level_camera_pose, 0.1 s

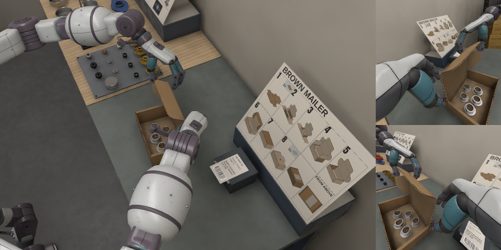R -8 1022 710, -18 93 33, 59 -16 79, 52, tips 21 22 153, 30 94 155, 6 95 155. L -89 1022 935, 7 93 -37, -96 16 23, 52, tips 21 -22 153, 30 -94 155, 6 -94 155. Base. Camera 1201, 0 81 59, 100 0 0
R498756427482593533559484579052t500500500i500500500m500500500 L478756484507593463404516523052t500500500i500500500m500500500 B500500500

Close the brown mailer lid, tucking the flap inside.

R494755431482593533559484579052t501500500 L478756479506593463404516523052t501500500
